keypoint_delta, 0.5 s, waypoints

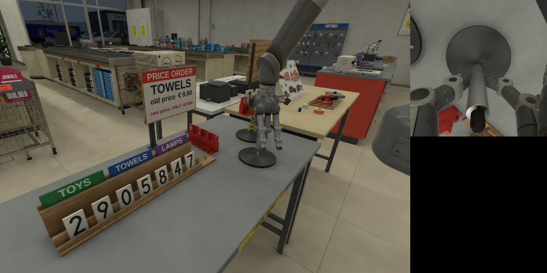R 235 357 779, 0 100 0, 13 0 -99, 17, tips 0 -23 175, 30 107 171, 0 17 176, -30 107 171. Base. Camera 1289, 1 43 90, 100 -2 0

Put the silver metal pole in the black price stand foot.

R500513497502500485498500514t500522491i500501500m500466483r500501500
